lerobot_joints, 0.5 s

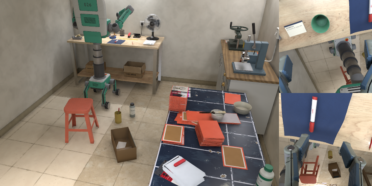R joints 128 21 49 95 -48 -71 50, 494 -163 254, -13 -1 -99, 2 -100 0, 60. L joints 152 14 41 89 -29 -79 41, 479 151 439, 0 0 -100, 0 -100 0, 116. Torso joints 301. Base. Camera -3048 -1516 1156, 85 25 -47, 28 -96 0
{"right_j1.pos": 127.9, "right_j2.pos": 21.2, "right_j3.pos": 49.1, "right_j4.pos": 95.2, "right_j5.pos": -48.4, "right_j6.pos": -71.1, "right_j7.pos": 50.3, "right_grip.pos": 51, "left_j1.pos": 152.0, "left_j2.pos": 14.2, "left_j3.pos": 41.5, "left_j4.pos": 89.2, "left_j5.pos": -29.1, "left_j6.pos": -78.6, "left_j7.pos": 40.7, "left_grip.pos": 100, "t1.pos": 300.7, "forward.pos": 0.0, "left.pos": 0.0, "turn_left.pos": 0.0}

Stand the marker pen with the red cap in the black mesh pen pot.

{"right_j1.pos": 114.3, "right_j2.pos": 10.3, "right_j3.pos": 47.7, "right_j4.pos": 80.3, "right_j5.pos": -47.8, "right_j6.pos": -67.9, "right_j7.pos": 47.1, "right_grip.pos": 38, "left_j1.pos": 152.1, "left_j2.pos": 14.3, "left_j3.pos": 41.5, "left_j4.pos": 89.3, "left_j5.pos": -29.0, "left_j6.pos": -78.6, "left_j7.pos": 40.7, "left_grip.pos": 100, "t1.pos": 300.1, "forward.pos": 0.1, "left.pos": 0.0, "turn_left.pos": 0.0}
